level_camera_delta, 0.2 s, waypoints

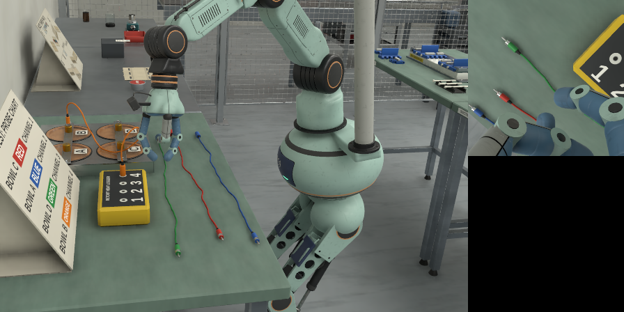R -139 508 1179, 0 96 -29, -36 27 89, 26, tips 0 28 102, 15 8 146, -15 8 146. Base. Camera 689, 2 39 92, 100 -5 0

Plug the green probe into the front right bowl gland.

R513522483483505491501t500500500i500500500m500500500 B500500500
